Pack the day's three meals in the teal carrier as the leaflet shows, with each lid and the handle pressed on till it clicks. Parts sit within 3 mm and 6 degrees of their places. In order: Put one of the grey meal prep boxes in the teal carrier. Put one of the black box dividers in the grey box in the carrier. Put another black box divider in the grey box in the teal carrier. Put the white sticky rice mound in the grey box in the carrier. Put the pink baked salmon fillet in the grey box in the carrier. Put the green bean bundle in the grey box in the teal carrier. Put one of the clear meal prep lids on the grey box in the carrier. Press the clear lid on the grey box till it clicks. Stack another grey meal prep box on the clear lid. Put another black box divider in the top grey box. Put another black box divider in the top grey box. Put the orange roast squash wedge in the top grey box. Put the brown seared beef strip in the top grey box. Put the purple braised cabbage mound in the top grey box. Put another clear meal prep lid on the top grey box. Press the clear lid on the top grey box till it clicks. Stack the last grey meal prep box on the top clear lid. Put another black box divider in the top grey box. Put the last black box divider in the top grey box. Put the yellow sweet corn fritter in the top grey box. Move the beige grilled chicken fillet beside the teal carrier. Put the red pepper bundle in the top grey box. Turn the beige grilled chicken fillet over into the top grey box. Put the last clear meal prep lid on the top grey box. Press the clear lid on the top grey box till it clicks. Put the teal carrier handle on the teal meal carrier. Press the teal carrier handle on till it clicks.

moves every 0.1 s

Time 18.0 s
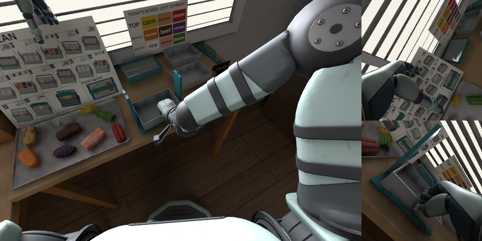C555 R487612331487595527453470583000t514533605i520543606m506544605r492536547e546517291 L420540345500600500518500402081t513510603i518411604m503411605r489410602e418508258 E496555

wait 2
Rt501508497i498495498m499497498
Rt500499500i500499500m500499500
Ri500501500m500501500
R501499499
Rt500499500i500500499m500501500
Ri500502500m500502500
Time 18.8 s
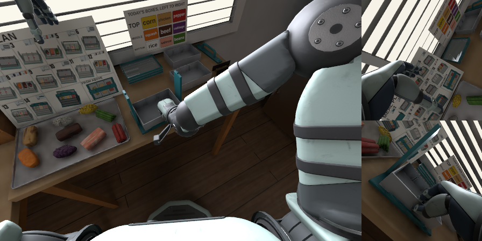C555 R487612332487595527453470583003t513530605i520544606m506546605r492536547e546517291 L420540345500600500518500402081t513510603i518411604m503411605r489410602e418508258 E496555

Rt501496500i500506499m500505500
Rt500494499i500513499m500506500r500499504
Rm500505500
Rt499498499i500506499r500499504
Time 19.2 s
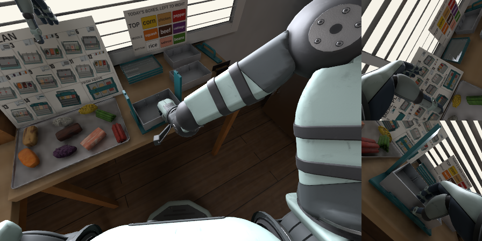C555 R487612331487595527453470583015t513525604i520553605m506551605r492535550e546517291 L420540345500600500518500402081t513510603i518411604m503411605r489410602e418508258 E496555

Rt499501500i500499500r500499504
Rr500499504
R501495499
R501486499
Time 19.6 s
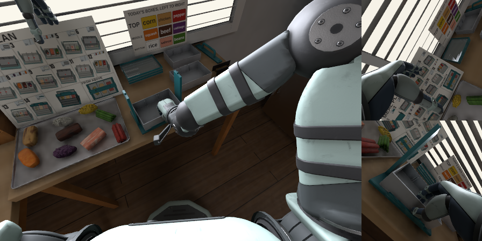C555 R487611331487595527453470583015t512525604i520553605m506552605r492534554e546517290 L420540345500600500518500402081t513510603i518411604m503411605r489410602e418508258 E496555

R502477499t500498500i500502500m500503500r500500501
R504470500
R514474505500500498500
R531486514500501494500
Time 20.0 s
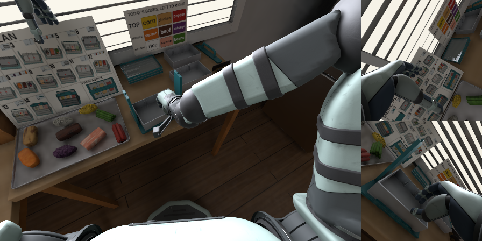C555 R490601333488595527453470583019t512524604i520555605m506555605r492534555e553511285 L420540345500600500518500402081t513510603i518411604m503411605r489410602e418508258 E496555

R543496521501501492500
R547500523501501492500
R548501523501501492500e535507502
R548501522501501492500e534508501
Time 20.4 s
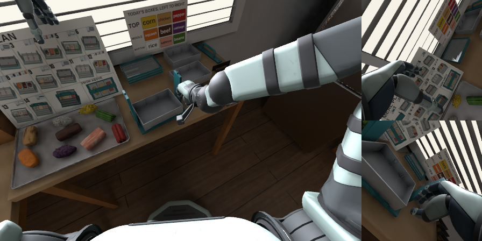C555 R509600343500596529451475583019t512523604i520555605m506555605r492534555e567511285 L420540345500600500518500402081t513510603i518411604m503411605r489410602e418508258 E496555

R547501521500501492500e530508500
R546501522501501492500
R547502523501501492500
R547502522501502492500
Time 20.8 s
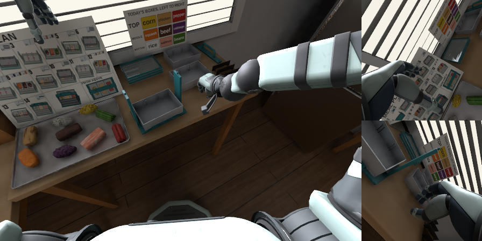C555 R529601353511595530449480584019t512523604i520555605m506555605r492534555e580515284 L420540345500600500518500402081t513510603i518411604m503411605r489410602e417508258 E496555

R546501522501502492500
R546501522501501491500
R547501522501501491500
R547502523501501492500
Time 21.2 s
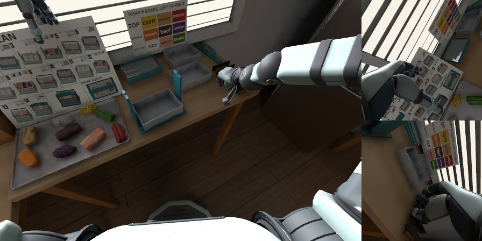C555 R549602363524592531448485584019t512523604i520555605m506555605r492534555e587517283 L420540345500600500518500402081t513510603i518411604m503411605r489410602e417508258 E496555

R546502523501501492500e512511503
R545501522500501492500e510511504
R537504517500501493500
R524509510501501496500
